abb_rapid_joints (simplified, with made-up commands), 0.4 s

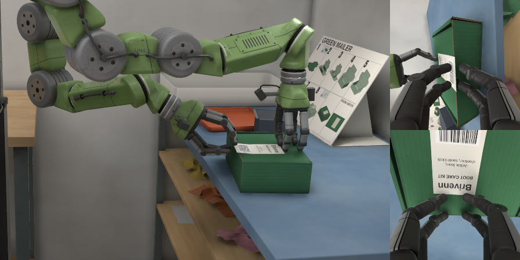R joints -19 27 50 24 41 -121 -31, 617 -17 90, 5 1 -100, -2 100 1, 24, tips 18 -20 147, 18 21 147, -18 20 146, -18 -21 146. L joints -44 -32 29 109 -18 -64 57, 467 -12 85, 86 -17 -49, -48 10 -87, 12, tips 19 14 147, 18 -14 147, -18 -14 147, -18 14 146. Torso joints 734. Base. Camera 162 -1470 531, 15 95 -27, 99 -14 5
T_ROB_R: MoveAbsJ [-18.7,26.8,50.4,23.8,41.4,-121.5,-30.9], v10, fine, tool0;
T_ROB_R: g_MoveTo 24.4;
T_ROB_R: Set_thumb [18.5,-19.7,146.6];
T_ROB_R: Set_index [18.4,20.7,146.6];
T_ROB_R: Set_middle [-18.4,20.2,146.4];
T_ROB_R: Set_ring [-18.4,-20.7,146.4];
T_ROB_L: MoveAbsJ [-44.0,-32.0,28.5,109.5,-17.6,-64.4,56.5], v10, fine, tool0;
T_ROB_L: g_MoveTo 12.0;
T_ROB_L: Set_thumb [18.6,14.2,146.6];
T_ROB_L: Set_index [18.4,-13.8,146.6];
T_ROB_L: Set_middle [-18.4,-13.9,146.7];
T_ROB_L: Set_ring [-18.4,13.8,146.4];
Set_torso [734.3];
Set_base [0.0,0.0,0.0];

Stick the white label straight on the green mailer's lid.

T_ROB_R: MoveAbsJ [-18.9,25.8,49.5,24.5,40.2,-120.0,-31.2], v30, fine, tool0;
T_ROB_R: g_MoveTo 53.8;
T_ROB_R: Set_thumb [19.6,-27.8,148.5];
T_ROB_R: Set_index [18.4,41.7,151.2];
T_ROB_R: Set_middle [-18.4,20.6,146.4];
T_ROB_R: Set_ring [-18.4,-20.7,146.5];
T_ROB_L: MoveAbsJ [-42.1,-31.0,29.2,108.6,-15.4,-63.9,53.4], v30, fine, tool0;
T_ROB_L: g_MoveTo 12.2;
T_ROB_L: Set_thumb [18.7,14.3,146.6];
T_ROB_L: Set_index [18.4,-13.8,146.5];
T_ROB_L: Set_middle [-18.4,-14.0,146.7];
T_ROB_L: Set_ring [-18.4,13.9,146.3];
Set_torso [733.4];
